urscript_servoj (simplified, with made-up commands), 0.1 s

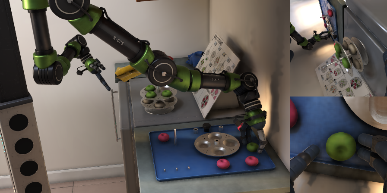R joints 11 39 38 -41 -76 -86, 657 -397 879, 0 1 -100, 8 100 1, 55, tips 0 -37 146, 12 36 147, -12 35 147. L joints 52 -9 107 34 -106 -136, 345 298 986, 18 -92 -35, 30 39 -87, 126, tips 0 75 145, 12 -74 147, -12 -74 147. Torso joints 747. Base. Camera -230 -1378 1704, 38 82 -42, 89 -45 -7
right: servoj([0.1834, 0.6777, 0.6582, -0.7127, -1.3177, -1.4973])
right: rq_move(143)
right: set_thumb([0.000, -0.037, 0.146])
right: set_index([0.012, 0.036, 0.147])
right: set_middle([-0.012, 0.035, 0.147])
left: servoj([0.9027, -0.1514, 1.8705, 0.5973, -1.8450, -2.3797])
left: rq_move(0)
left: set_thumb([0.000, 0.075, 0.145])
left: set_index([0.012, -0.074, 0.147])
left: set_middle([-0.012, -0.074, 0.147])
set_torso([0.747])
set_base([0.000, 0.000, 0.0000])

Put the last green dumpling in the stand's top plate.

right: servoj([0.1816, 0.6772, 0.6582, -0.7127, -1.3184, -1.4959])
set_base([0.000, 0.000, 0.0001])
